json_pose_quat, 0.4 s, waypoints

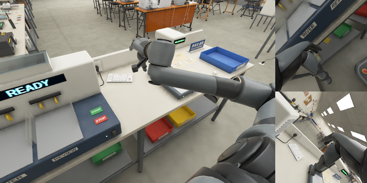R 592 -346 1105, 48 -27 -83, 86 -2 51, 96, tips 17 -13 122, 29 106 123, 6 107 125, -18 107 121. L 332 280 830, -23 2 -97, -97 8 23, 96, tips 17 13 122, 29 -106 123, 6 -107 125, -18 -107 121. Head -32 42. Camera 121 -45 1403, 63 -39 -67, -53 -85 0
{"right": {"position": [0.592, -0.346, 1.105], "rotation": [0.272, 0.709, 0.644, 0.093], "gripper": 0.096, "thumb": [0.017, -0.013, 0.122], "index": [0.029, 0.106, 0.123], "middle": [0.006, 0.107, 0.125], "ring": [-0.018, 0.107, 0.121]}, "left": {"position": [0.332, 0.280, 0.830], "rotation": [0.079, 0.674, -0.730, -0.087], "gripper": 0.096, "thumb": [0.017, 0.013, 0.122], "index": [0.029, -0.106, 0.123], "middle": [0.006, -0.107, 0.125], "ring": [-0.018, -0.107, 0.121]}, "head": [-0.559, 0.732]}

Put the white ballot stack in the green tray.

{"right": {"position": [0.578, -0.358, 1.065], "rotation": [0.139, 0.806, 0.567, 0.098], "index": [0.029, 0.106, 0.124]}, "left": {"position": [0.332, 0.280, 0.831]}, "head": [-0.562, 0.730]}
